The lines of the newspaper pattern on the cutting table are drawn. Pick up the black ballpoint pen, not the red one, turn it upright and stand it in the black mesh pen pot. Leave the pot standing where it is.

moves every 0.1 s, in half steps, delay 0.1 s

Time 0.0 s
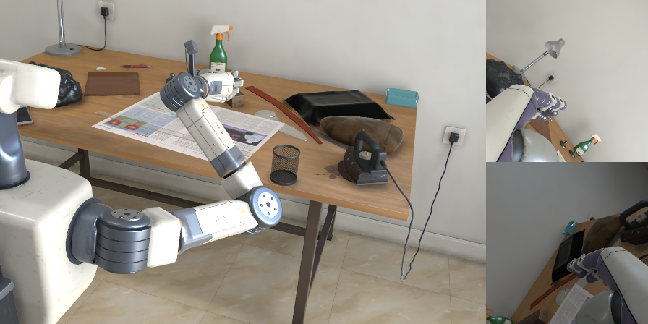C529 R491610580482514597598509517096t515488623i521606624m504606625r487607622l472604602e520662497 L344632581580485558560516422096t515512623i521394624m504394625r487393622l472396602e322721501

hold
B500500498
B500501492
B500502483
B500502474
B500503466
B500504458
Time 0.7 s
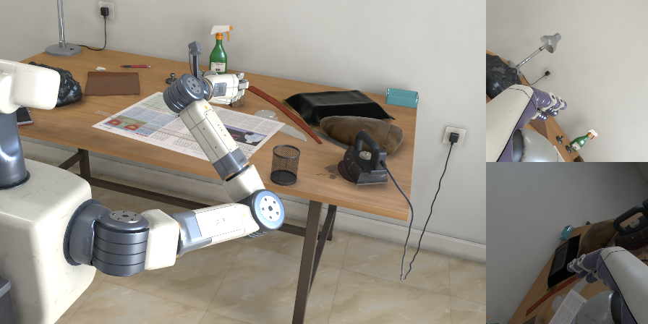C529 R496610576486514598599509513096t515488623i521606624m504606625r487607622l472604602e522662492 L349632583582485555557515419096t515512623i521394624m504394625r487393622l472396602e324721505

B500505450
B499505442
B499506436
B499507431
B498508426
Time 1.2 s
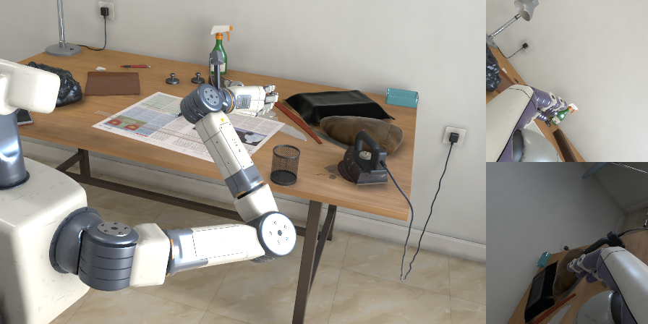C529 R517610557504514599599509495096t515488623i521606624m504606625r487607622l472604602e527662469 L374632590591485539541516410096t515512623i521394624m504394625r487393622l472396602e335721518

B497508421
B497509418
B497509415
B496509414
B495508412
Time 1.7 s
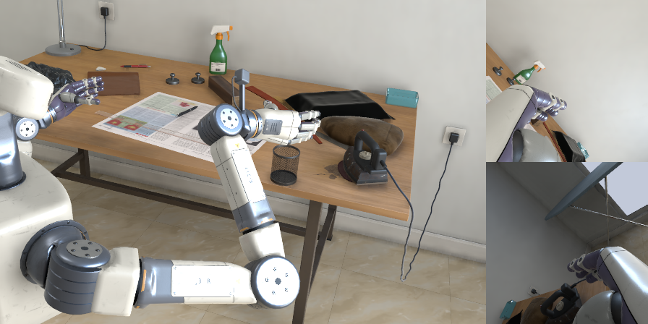C529 R539610520532514594594509467096t515488623i521606624m504606625r487607622l472604602e524662433 L412632592598485512514516402096t515512623i521394624m504394625r487393622l472396602e354721534

B495508412
B495508414
B494507415
B493506416
B494506421
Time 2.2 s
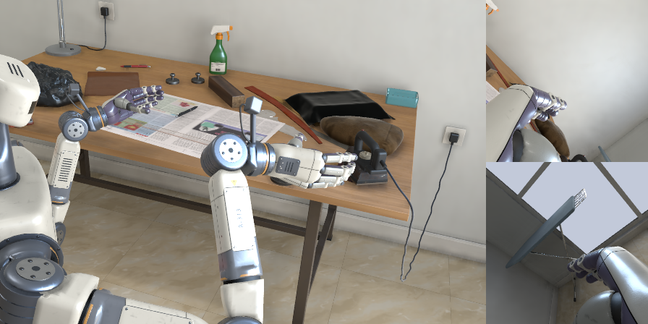C529 R551610473559515580579509440096t515488623i521606624m504606625r487607622l472604602e510662394 L452632581597485481483515403096t515512623i521394624m504394625r487393622l472396602e379721542

B494505426
B494504431
B495504436
B495503442
B495502449
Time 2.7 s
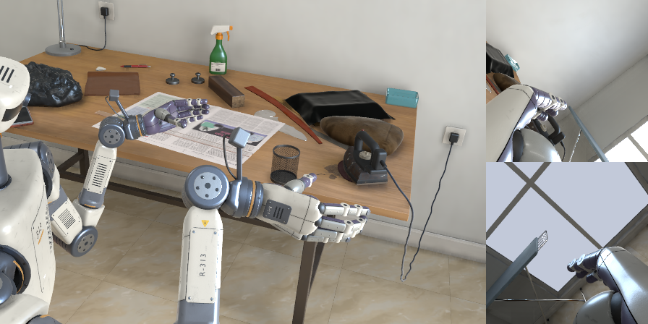C529 R549610430577514562561509421096t515488623i521606624m504606625r487607622l472604602e489662366 L480632560589485457459516410096t515512623i521394624m504394625r487393622l472396602e400721543

B496502457
B497502465
B498501474
B499500483
B499500491
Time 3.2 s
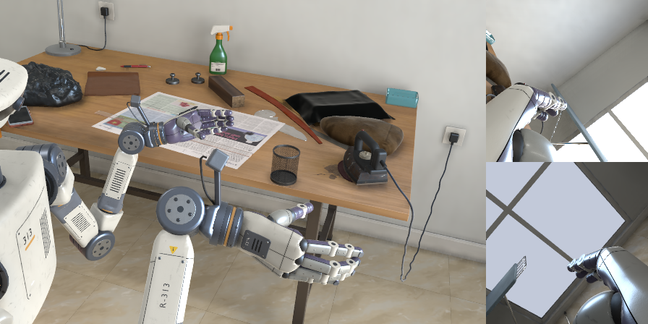C529 R542610407586514550549509413096t515488623i521606624m504606625r487607622l472604602e474662352 L494632546582485444446516417096t515512623i521394624m504394625r487393622l472396602e412721540

hold
hold
hold
hold
hold
hold
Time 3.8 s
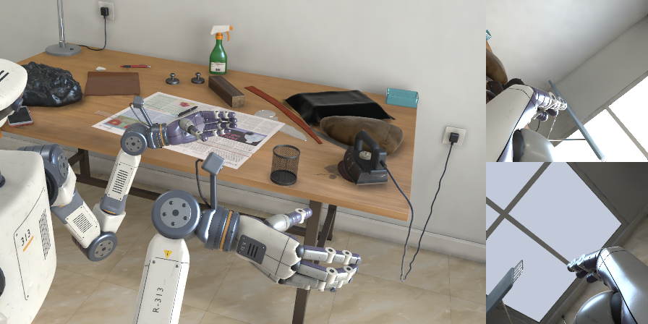C529 R542610405586514548548509412096t515488623i521606624m504606625r487607622l472604602e472662350 L495632544581485443445515418096t515512623i521394624m504394625r487393622l472396602e413721539

hold
Li499500500m500510500r500504501
Li497500500m500534493r500524499l501512505
Li495500500m501555471r501558481l505543504
Li495500500m502549457r502559455l507563480
Lm502527462r502538451l505550456
Lm501508480r502511468l503522458
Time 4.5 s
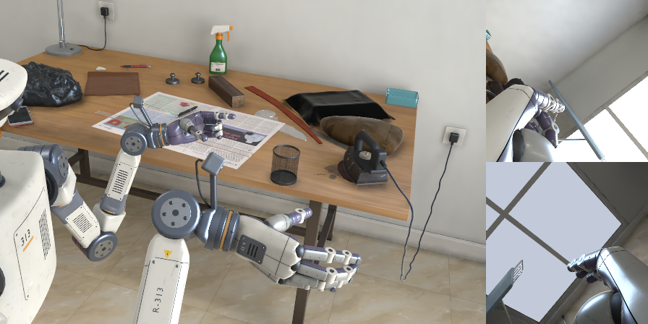C529 R542610405586514548548509412096t515488623i521606624m504606625r487607622l472604602e472662350 L495632544581485443445515418073t515512623i516395624m505453590r489457591l477452596e413721539

Lm500502493
Lm500500495
Lm500500496r500500498l501500498
Lr500500498l500500498
Lr500500498l500500498
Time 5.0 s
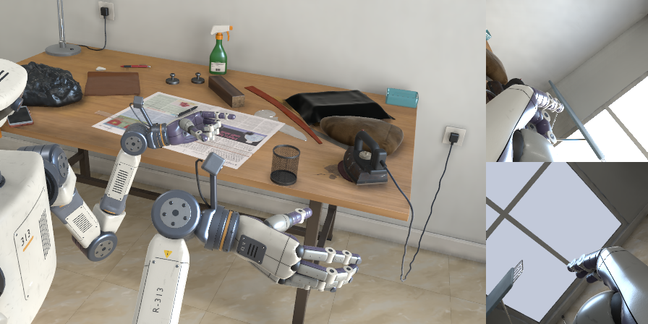C529 R542610405586514548548509412096t515488623i521606624m504606625r487607622l472604602e472662350 L495632544581485443445516418072t515512623i515395624m506457575r490461569l479462562e413721539

Lr500500498
Lt500498501i500504501r500499497l500499498
L495502518500496504500t500488502i500517499
L489504541499490510500t500488501i500517497
L480508573499484518500t500487501i500514492
L475512594498480522500i501513484
L472514608498476524500i501511487
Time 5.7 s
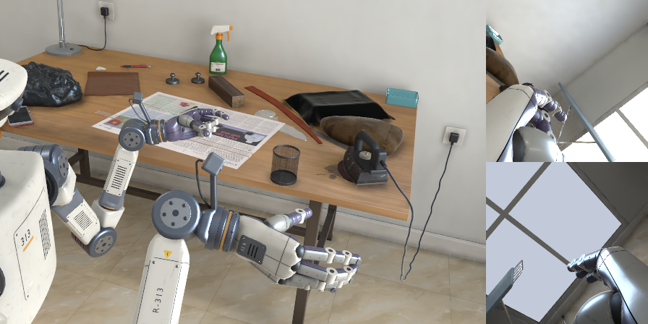C529 R542610405586514548548509412096t515488623i521606624m504606625r487607622l472604602e472662350 L493633552585490448449512415050t515500626i515414621m506457575r490460566l479461560e411719543

L471516612496476524500t500500497i501510492
L471518612496476524500t500496493i501508498
L473520612498476524500t501490486i501505500
L473522612498476524500t500489484i500504500
L473522610498478524500t500490488
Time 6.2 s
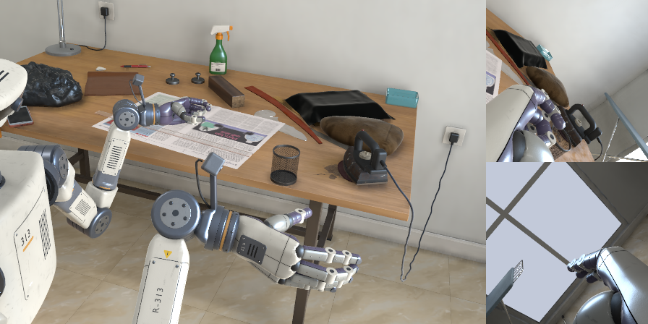C529 R542610405586514548548509412096t515488623i521606624m504606625r487607622l472604602e472662350 L487638580594507466466501406032t516491619i517430608m506457575r490460566l479461560e406713555

L473524612498478524500t501491494i500501500
L475524610498478522500t501491498
L476526608498478522500t500498499i501504498m500500499
L476526608498478522500t499505500i500500499e479466534
L476528608498478524500t500500499i500502499e479464534
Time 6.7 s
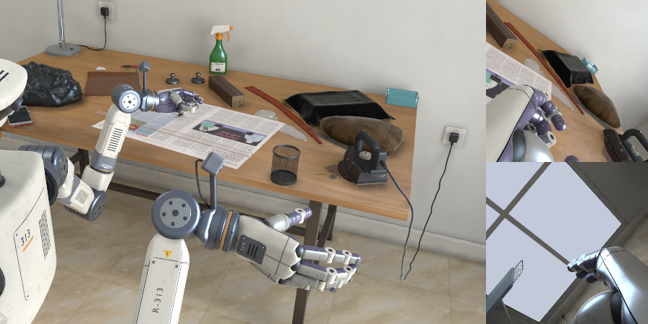C529 R542610405586514548548509412096t515488623i521606624m504606625r487607622l472604602e472662350 L480645608595525483484494402017t517477606i517432608m506457575r490460566l479461560e401705564

L475530610498476522500t501489497i501508497m500500498r500500498l500500498e483464533
L478532609498476522500t502480494i503515493m500500497r500500497e488464529
L478532607498476522500t500499501i499497502m500500501r500500501l500500501
L476534606498476524500i498491504r500500502
L476538606498476524500t500509503
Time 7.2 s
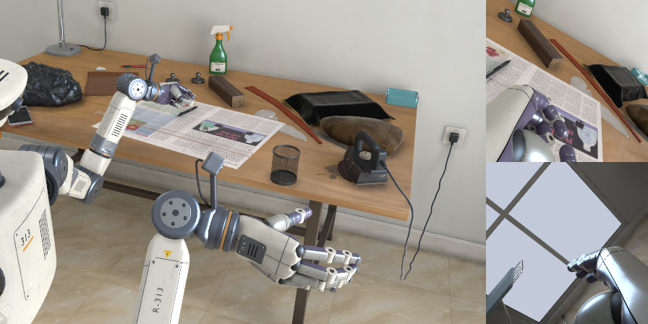C529 R542610405586514548548509412096t515488623i521606624m504606625r487607622l472604602e472662350 L474653636590543500504491400001t517466603i519442603m506457572r490460564l479461558e397696572

L478540607498476526500
L478542605498476526500i500499500
L478544603498474526500e498448530
L478548603498472526500e500442530
L478550601498472528500
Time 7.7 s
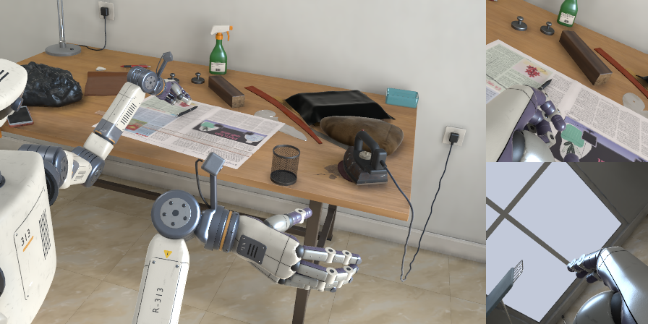C529 R542610405586514548548509412096t515488623i521606624m504606625r487607622l472604602e472662350 L467664663578561515525492404016t517475606i517431608m506457574r490460566l479461560e397685579

L480554597498470530500
L481554585498472528500
L484550571500474526500
L486548557500476524500
L488542545498478522500e539448509
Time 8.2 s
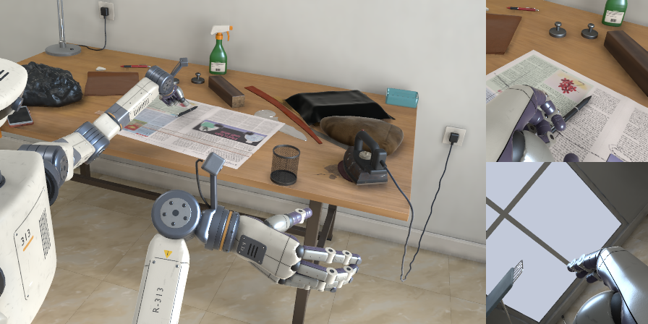C529 R542610405586514548547509412096t515488623i521606624m504606625r487607622l472604602e472662350 L461677686556578529548498412016t517475606i517431608m506457574r490460566l479461560e401668586

L489536533499480518500
L490530525499486514500
L490528521501492508500
L493522513
hold
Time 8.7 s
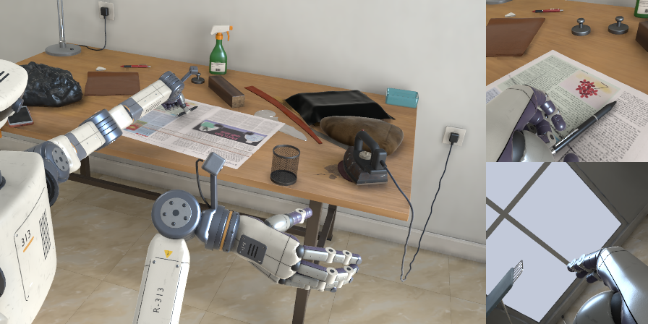C529 R542610405586514548547509412096t515488623i521606624m504606625r487607622l472604602e472662350 L458686695540585534559505420016t517475606i517431608m506457574r490460566l479461560e410660587

hold
hold
hold
L500502500
L498504500498498500500
L496506500498496500500
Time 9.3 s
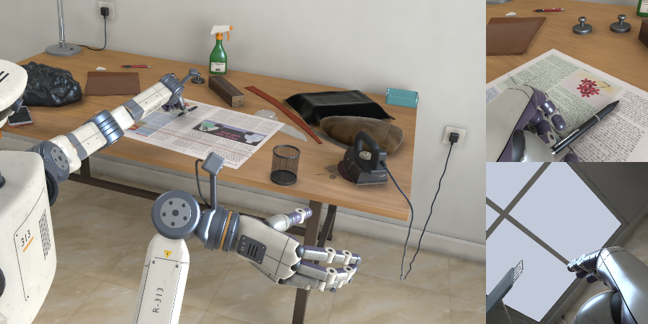C529 R542610405586514548548509412096t515488623i521606624m504606625r487607622l472604602e472662350 L457688695539585535560505420016t517475606i517431608m506457574r490460566l479461560e411660587

L494508500498494500500
L492510499498494500500
L494508502498494500500
L496508502498494500500
L496508502498494500500
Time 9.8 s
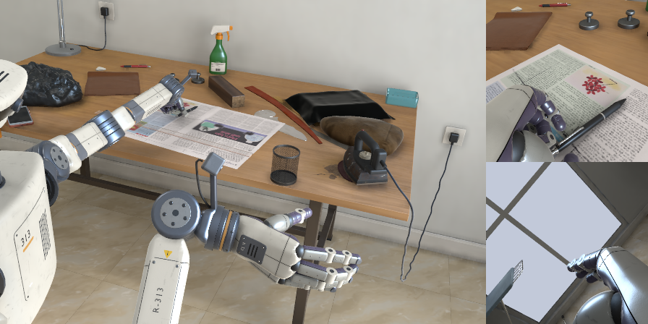C529 R542610405586514548548509412096t515488623i521606624m504606625r487607622l472604602e472662350 L456690695538585535563504422016t517475606i517431608m506457574r490460566l479461560e412660587

L496508502498494500500
L496508504
L498508502500498500500
L496508502
L498508502
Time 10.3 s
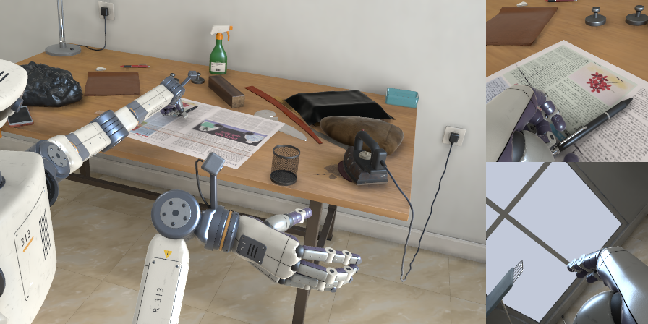C529 R542610405586514548547509412096t515488623i521606624m504606625r487607622l472604602e472662350 L455692696537586535566503425016t517475606i517431608m506457574r490460566l479461560e414660586

L498508504
L498506504
L498506502
L498506502
L498508502
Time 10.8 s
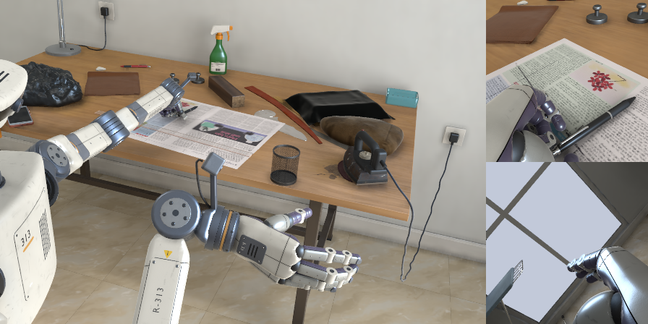C529 R542610405586514548548509412096t515488623i521606624m504606625r487607622l472604602e472662350 L454694697537586536566503425016t517475606i517431608m506457574r490460566l479461560e415660586

L498508504
L498508502
L500500500
Lt499500501
L502500500
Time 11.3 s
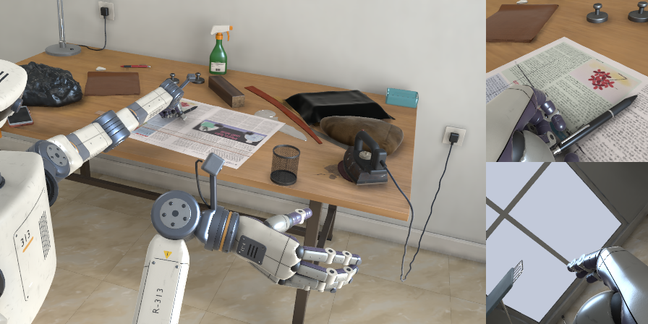C529 R542610405586514548548509412096t515488623i521606624m504606625r487607622l472604602e472662350 L454695697537586536566503425016t518475606i517431608m506457574r490460566l479461560e415660586

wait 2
Lt499500500
Lt500495500i501505500
L500500502
L498500502i500505500
Li500505500
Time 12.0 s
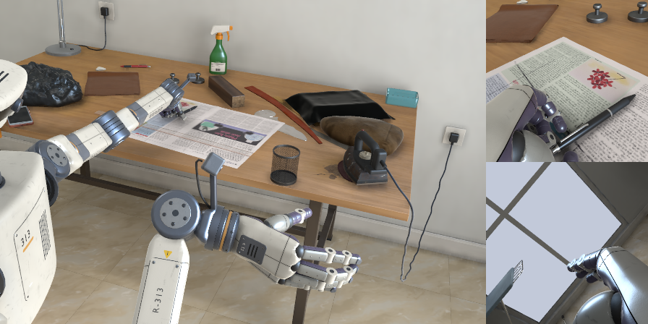C529 R542610405586514548548509412096t515488623i521606624m504606625r487607622l472604602e472662350 L454694697537586536566503425011t518472606i518435608m506457574r490460566l479461560e416660586

Lt500499500i500505500
Lt500498500i501505500
Lt500497500i501505500
Lt500496500i501505500
Lt500496500i500505500
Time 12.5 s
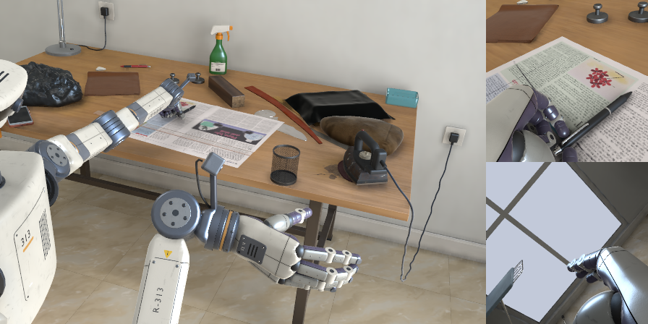C529 R542610405586514548548509412096t515488623i521606624m504606625r487607622l472604602e472662350 L454694697537586536566503425004t518468607i519441608m506457574r490460566l479461560e415660586

Lt500499499i500502499
Lt500497498i500505497m500500498r500500498l500500498
Lt500495497i501506496m500500497r500500497l501500497
L500500500m500500497
L500494500m500500497r500500497l501499497
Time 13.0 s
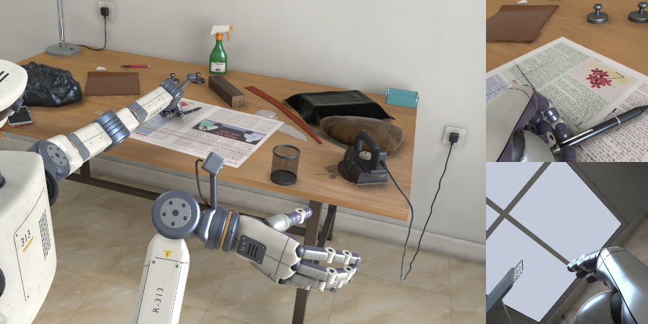C529 R542610405586514548548509412096t515488623i521606624m504606625r487607622l472604602e472662350 L454694697537586536566503425001t517466606i519444608m506457572r490460565l479461558e415660586

L500486500t501497499i501504498m500500497r500500497
L500476500t501499500i501503499m500500497l500500498
L500468500m500500497r500499498l500500498
L500458500m500499498
L500452500t500498499m500499500
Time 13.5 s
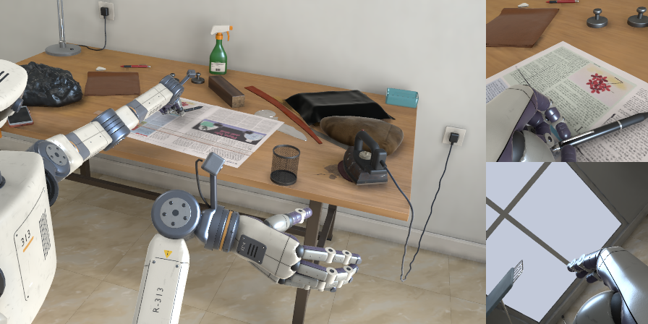C529 R542610405586514548547509412096t515488623i521606624m504606625r487607622l472604602e472662350 L454690697537586536566503425000t517466606i519444609m506457568r491460561l479460555e415659586

L498450500
L500454500
L500460502
L500470500
L500486500500498500500
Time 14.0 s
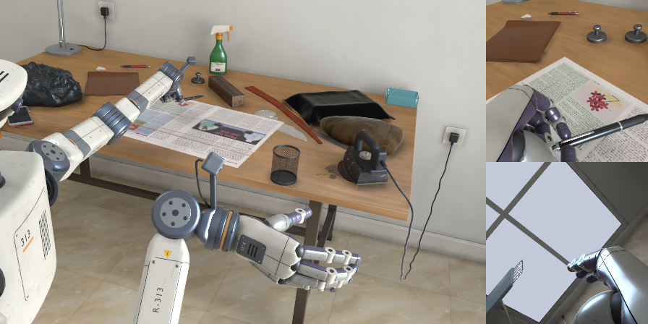C529 R542610405586514548547509412096t515488623i521606624m504606625r487607622l472604602e472662350 L454679697537586536566503425001t517466606i519444609m506456568r491459560l479460554e417654587

hold
hold
L500500500
hold
L500498500
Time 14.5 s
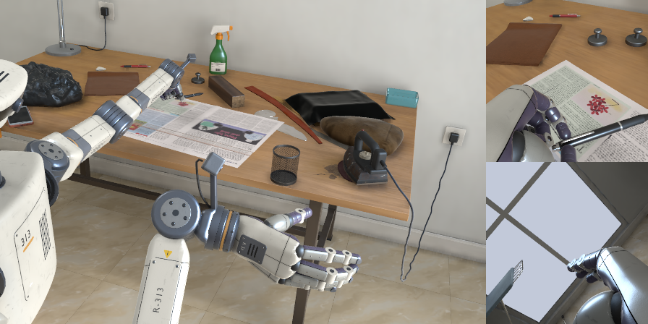C529 R542610405586514548548509412096t515488623i521606624m504606625r487607622l472604602e472662350 L454677697537586536567503425001t517466606i519444609m506456568r491459560l479460554e418653586

L506488494502504500500
L515476485506506502500
L518470479510510505500
L520474477512514505500e454522504
L518476479514516505500e458524503
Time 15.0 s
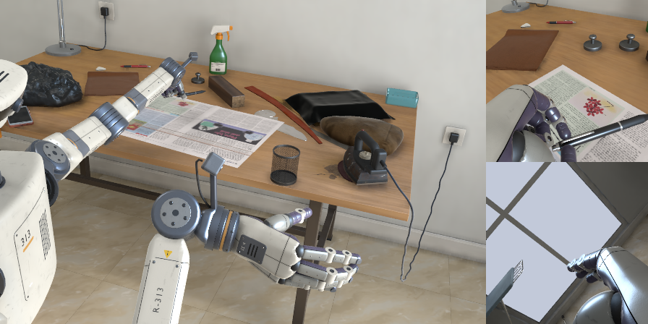C529 R542610405586514548548509412096t515488623i521606624m504606625r487607622l472604602e472662350 L456673695537585538564507423001t517466606i519444609m506456568r491459560l479460554e413655587

L520478479516516505500e470532500
L524472474519520510500e478544494
L531466464523524512500
L535462459527526514500
L540462455527526516500
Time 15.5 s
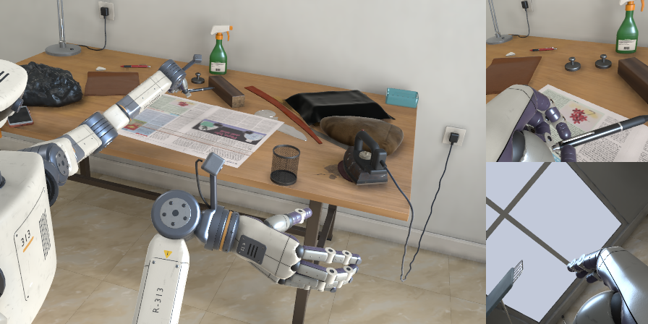C529 R542610405586514548548509412096t515488623i521606624m504606625r487607622l472604602e472662350 L462666689537581544550523416001t517466606i519444609m506456568r491459560l479460554e406664587

L544464451525526518500t501498499i500504498
L546466449525526520500m500500499
L548466448524526522500i500503498
L550468446524524522500m500501500l500500501
L551468444522524524500m500500501
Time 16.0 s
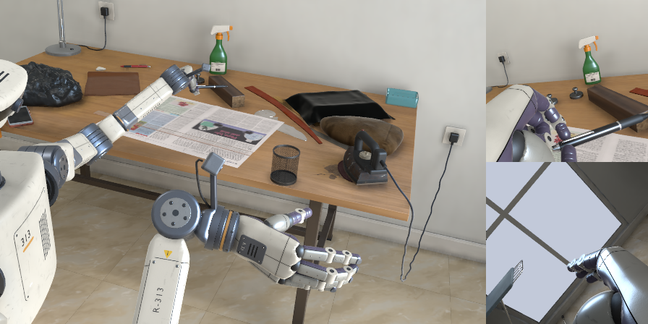C529 R542610405586514548547509412096t515488623i521606624m504606625r487607622l472604602e472662350 L472657677535576554525548416001t518466606i519444609m506456567r491459560l479460554e402671585

L553470442522524524500
L555470442522524526500e489478507
L555470442520524526500
L557472440518522527500
L557472438518522529500
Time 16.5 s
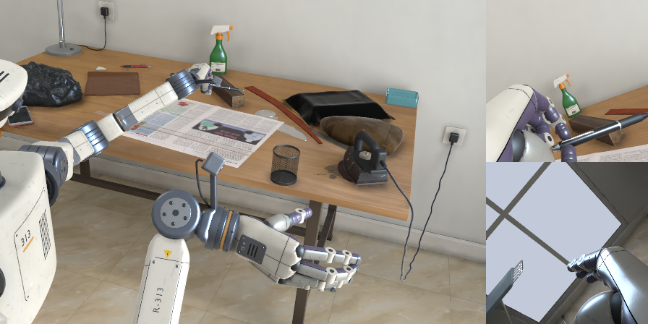C529 R542610405586514548547509412096t515488623i521606624m504606625r487607622l472604602e472662350 L485649663531572562496566425001t518466606i519444608m506456568r491459560l479460555e400668586

L559474438518522529500
L559474436516522529500
L559476436516522531500
L557476436514522531500
L557480438512522531500
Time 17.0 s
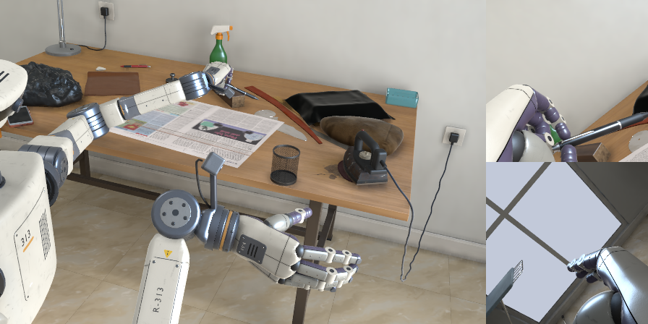C529 R542610405586514548547509412096t515488623i521606624m504606625r487607622l472604602e472662350 L500643647524570567465571439001t518466606i519444608m506456568r491459560l479460555e401653589

L559480438511522533500i501504498m500500499l500500499e523382492
L559482436511522535500t501497498i501505497r499499499l500499499e531392484
L559484436509520533500t501496498m500500498r499499498l500499498e538406479
L557484438507520533500m500500498
L557486438507520535500
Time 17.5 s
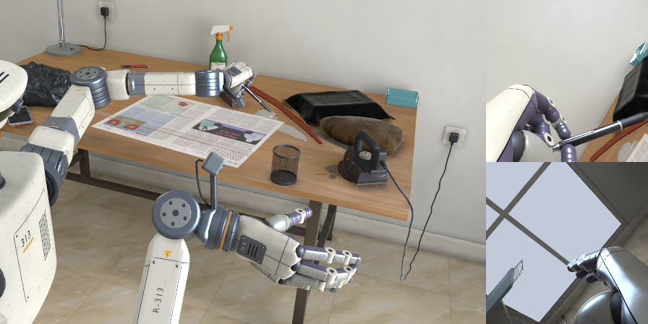C529 R542610405586514548547509412096t515488623i521606624m504606625r487607622l472604602e472662350 L514638632517568571436562455000t518466606i519444608m506456567r490458559l478459554e406626586

L557488440507522535500i501505497m500499498r500499498l500500499
L557490440505522535500m500499498l500499499
L555492444505520535500l500499499
L553492444503520534500m500500499
L550494446503520534500
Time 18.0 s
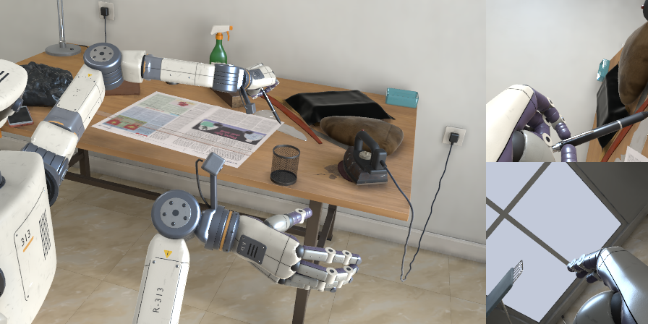C529 R542610405586514548547509412096t515488623i521606624m504606625r487607622l472604602e472662350 L528635617508568573414541471001t518466606i519444608m506455564r490457557l478458552e419608577

L548496448501520534500t500497499
L546498451501520534500
L546498453501520534500t500499499i501503498m500500502r500500501l501501501
L539500459502518532500m500501503r500501502l501501502
L533502464500516528500m500501503l501501502
